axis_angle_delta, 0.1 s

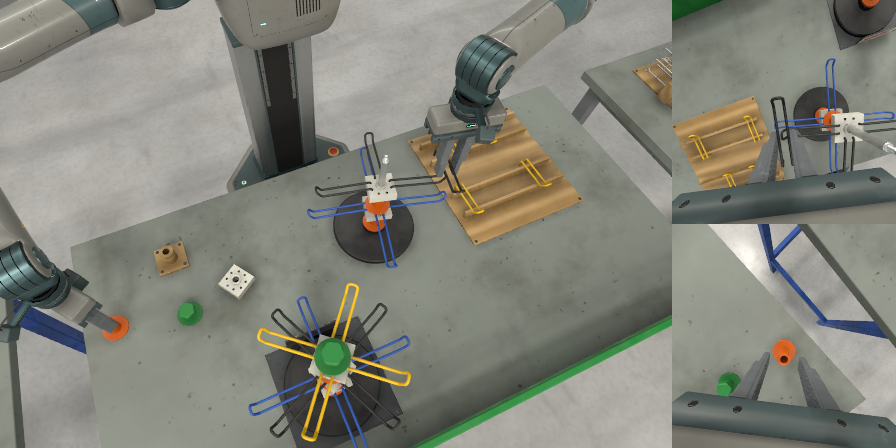R 559 -603 76, 0 0 -100, -78 -62 0, 52. L 592 158 222, 3 -1 -100, -20 -98 0, 21. Base. Camera 975 -267 944, -43 20 -88, 40 92 1

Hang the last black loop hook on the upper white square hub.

right position: 0.0 0.0 0.0
left position: 1.3 -7.3 0.0; rotation: -0.15 -0.25 -0.96 2.1; gripper: 0.0
base: 0.0 0.0 0.0
